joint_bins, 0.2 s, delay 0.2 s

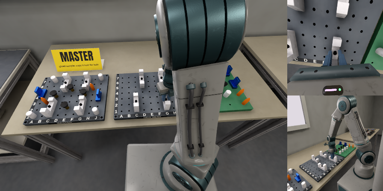R joints -47 17 -48 136 23 35 -35, 395 24 60, 1 1 -100, 28 -96 0, 19. Torso joints 494. Base. Head -1 54. Camera -3 150 645, 58 -1 -81, -1 -100 0

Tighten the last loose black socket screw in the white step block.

130 127 129 128 128 127 123 11 128 128 128 128 128 128
